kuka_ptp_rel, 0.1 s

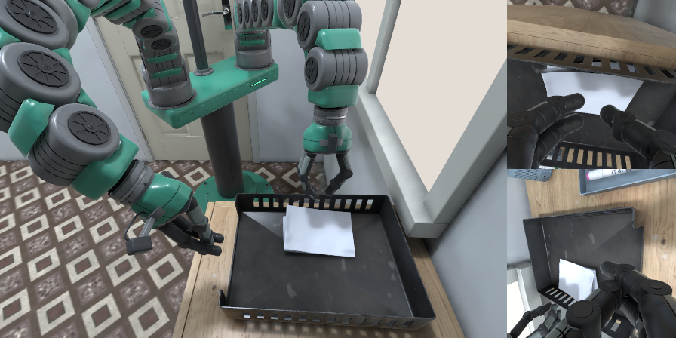R joints 18 16 15 13 20 24 90, 737 -490 958, 46 42 -78, -58 -53 -62, 0, tips 0 28 139, 12 17 152, -12 17 151. L joints -45 25 9 0 2 29 -105, 766 -251 908, 18 -23 -96, 67 74 -5, 15, tips 0 17 145, 12 -15 147, -12 -15 147. Camera 963 -591 1326, -57 46 -68, 68 73 -7

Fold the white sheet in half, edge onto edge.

L: PTP_REL {A1 -1.93, A2 0.08, A3 1.21, A4 -0.13, A5 -0.13, A6 -0.11, A7 5.02}
L: GRIP(15.6)
